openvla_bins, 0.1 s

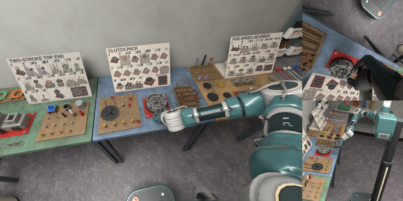R 56 43 709, -13 -60 79, -23 79 57, 6, tips 15 32 124, 15 62 126, 6 44 74, -10 40 65, -22 39 58. Base. Head -11 53. Camera 1524, 0 -60 -80

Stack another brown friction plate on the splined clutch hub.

131 123 124 129 129 151 22 128 128 128 128 128 128 128 128 128 128 128 128 128 128 128 128 128 128 128 128
